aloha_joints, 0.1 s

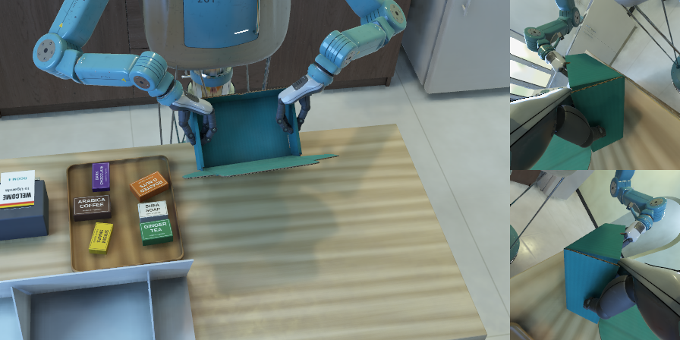R joints 37 39 -40 118 64 -71 -45, 431 -118 909, 30 0 -95, 0 100 0, 3, tips 16 35 124, 21 53 125, 7 53 125. L joints 36 39 -39 118 63 -71 -45, 432 120 910, 30 0 -95, -1 100 0, 3, tips 16 -38 123, 22 -56 125, 7 -57 125. Torso joints 324. Base. Camera 1735 -355 2222, -66 19 -73, 23 97 5
[0.629, 0.686, -0.685, 2.056, 1.108, -1.244, -0.778, 0.03, 0.016, -0.038, 0.123, 0.022, -0.056, 0.125, 0.007, -0.057, 0.125, 0.638, 0.685, -0.698, 2.052, 1.111, -1.242, -0.778, 0.03, 0.016, 0.035, 0.124, 0.021, 0.053, 0.125, 0.007, 0.053, 0.125, 0.324, 0.000, 0.000, 0.000]

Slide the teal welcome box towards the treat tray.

[0.535, 0.727, -0.682, 2.135, 0.955, -1.104, -0.821, 0.00, 0.022, -0.074, 0.103, 0.019, -0.030, 0.111, 0.005, -0.042, 0.118, 0.549, 0.715, -0.703, 2.132, 0.943, -1.110, -0.809, 0.00, 0.023, 0.073, 0.102, 0.019, 0.027, 0.111, 0.005, 0.039, 0.117, 0.324, 0.000, 0.000, 0.000]
